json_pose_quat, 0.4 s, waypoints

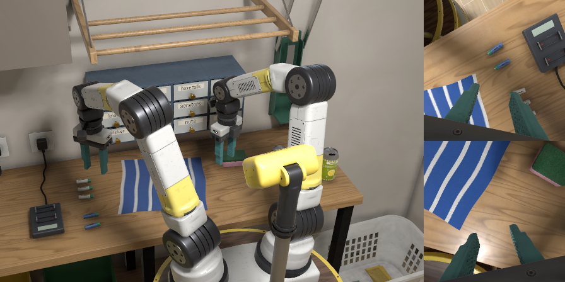R 464 -72 159, 0 0 -100, 52 -85 0, 50. L 475 357 194, -1 0 -100, 65 76 0, 50. Camera -1005 485 1305, 78 -27 -57, -31 -95 3
{"right": {"position": [0.464, -0.072, 0.159], "rotation": [0.002, 0.963, 0.271, 0.000], "gripper": 0.050}, "left": {"position": [0.475, 0.357, 0.194], "rotation": [0.003, -0.348, -0.937, -0.001], "gripper": 0.050}}

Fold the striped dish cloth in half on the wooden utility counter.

{"right": {"position": [0.428, -0.027, 0.128], "rotation": [-0.001, 0.896, 0.445, -0.001], "gripper": 0.037}, "left": {"position": [0.465, 0.317, 0.144], "rotation": [-0.001, -0.562, -0.827, -0.001], "gripper": 0.037}}
